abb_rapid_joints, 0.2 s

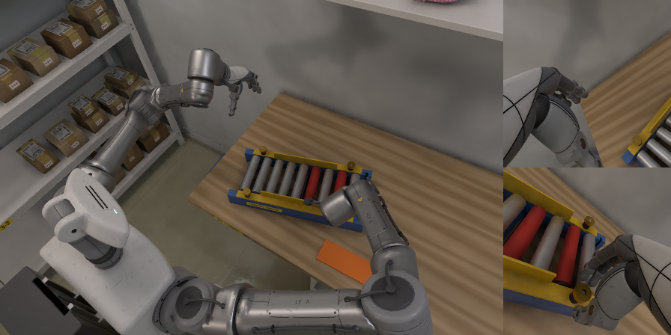R joints 102 84 -113 112 -110 39 -123, 586 -319 100, 0 1 -100, 100 8 0, 37, tips 14 24 134, 26 77 136, 7 77 135, -11 43 71. L joints 82 37 -39 111 59 -116 72, 640 67 348, 0 0 -100, -100 0 0, 104, tips 9 10 133, 25 -112 135, 7 -113 135, -11 -113 131. Torso joints 630. Base. Camera 59 -505 1103, 41 43 -80, 59 -80 -12
T_ROB_R: MoveAbsJ [101.9,83.6,-112.6,111.7,-109.9,39.2,-122.8], vmax, fine, tool0;
T_ROB_R: g_MoveTo 37.1;
T_ROB_R: Set_thumb [14.2,23.9,133.9];
T_ROB_R: Set_index [25.8,77.2,135.6];
T_ROB_R: Set_middle [6.8,77.1,135.2];
T_ROB_R: Set_ring [-10.7,43.2,71.1];
T_ROB_L: MoveAbsJ [82.0,36.8,-38.7,110.8,59.3,-115.5,72.0], vmax, fine, tool0;
T_ROB_L: g_MoveTo 103.7;
T_ROB_L: Set_thumb [8.8,9.9,133.1];
T_ROB_L: Set_index [24.9,-112.5,134.8];
T_ROB_L: Set_middle [6.5,-112.6,135.3];
T_ROB_L: Set_ring [-11.4,-113.2,131.3];
Set_torso [630.1];
Set_base [0.0,0.0,0.0];

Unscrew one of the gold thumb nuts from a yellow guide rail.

T_ROB_R: MoveAbsJ [102.7,78.1,-109.7,114.2,-117.3,58.1,-92.5], vmax, fine, tool0;
T_ROB_R: g_MoveTo 37.4;
T_ROB_R: Set_thumb [14.5,23.9,133.9];
T_ROB_R: Set_index [26.0,77.7,135.7];
T_ROB_R: Set_middle [6.8,77.2,135.2];
T_ROB_R: Set_ring [-10.7,43.7,70.5];
T_ROB_L: MoveAbsJ [82.1,36.8,-38.6,110.7,59.3,-115.5,71.9], vmax, fine, tool0;
Set_torso [629.1];
